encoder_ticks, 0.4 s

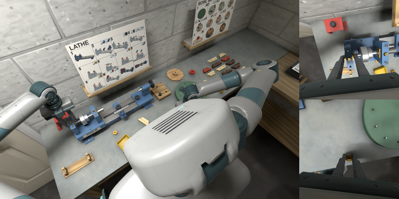R joints 65 80 -102 137 -122 69 -97, 332 -392 25, 0 0 -100, -34 -94 0, 24. L joints 86 42 -90 106 87 -89 64, 592 209 181, 0 0 -100, 1 -100 0, 38. Torso joints 805. Base. Camera 49 83 926, 47 -34 -82, -57 -82 1
2784,2957,892,3607,665,2837,949,24,3032,2520,1029,3250,3039,1038,2781,38,805,0,0,2048

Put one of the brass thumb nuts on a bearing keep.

2873,2920,967,3609,803,2935,901,0,3065,2529,1054,3317,3077,1001,2839,38,805,0,0,2048
